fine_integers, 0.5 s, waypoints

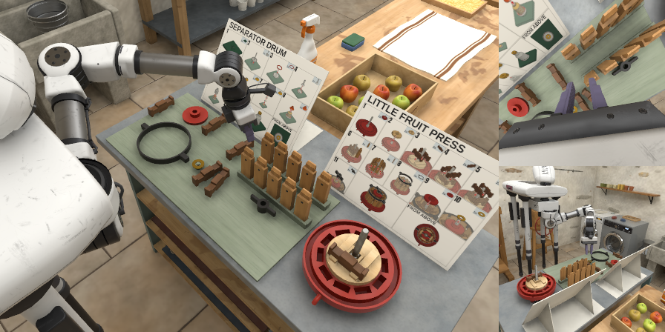R 713 45 182, 21 -10 -97, -42 -91 1, 27. Base. Camera 157 -489 931, 48 45 -75, 70 -71 2
71273,4470,18225,29927,-6617,3460,2730,0,0,0

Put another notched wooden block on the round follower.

72836,12577,8477,30983,-1807,3548,2730,-12,-7,1
